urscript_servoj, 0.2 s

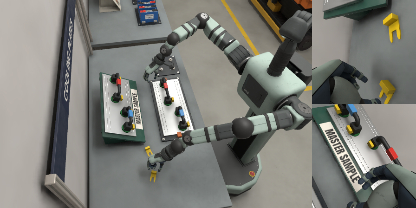R joints 146 71 32 103 49 2 -62, 512 -412 151, 0 0 -100, 100 1 0, 35, tips 13 15 105, 20 63 105, 5 63 106, -8 34 55. L joints 103 -4 31 52 23 -4 -58, 714 72 56, 25 34 -91, -80 60 0, 24, tips 12 -14 104, 12 -65 106, 5 -36 62, -9 -34 55. Torso joints 754. Base. Camera 899 488 1199, -25 -55 -80, -91 42 0
servoj([2.5484, 1.2305, 0.5614, 1.7962, 0.8632, 0.0353, -1.0824]) # right
rq_move(144) # right
set_thumb([0.013, 0.015, 0.105]) # right
set_index([0.020, 0.063, 0.105]) # right
set_middle([0.005, 0.063, 0.106]) # right
set_ring([-0.008, 0.034, 0.055]) # right
servoj([1.7987, -0.0654, 0.5391, 0.9087, 0.3999, -0.0679, -1.0116]) # left
rq_move(180) # left
set_thumb([0.012, -0.014, 0.104]) # left
set_index([0.012, -0.065, 0.106]) # left
set_middle([0.005, -0.036, 0.062]) # left
set_ring([-0.009, -0.034, 0.055]) # left
set_torso([0.754])
set_base([0.000, 0.000, 0.0000])

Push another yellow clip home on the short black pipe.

servoj([2.5477, 1.2295, 0.5616, 1.7957, 0.8629, 0.0350, -1.0820]) # right
rq_move(145) # right
set_index([0.020, 0.062, 0.105]) # right
servoj([1.7905, -0.0668, 0.5369, 0.9041, 0.3963, -0.0638, -1.0119]) # left
rq_move(179) # left
set_thumb([0.012, -0.013, 0.104]) # left
set_middle([0.005, -0.037, 0.062]) # left
set_base([0.000, 0.000, 0.0004])
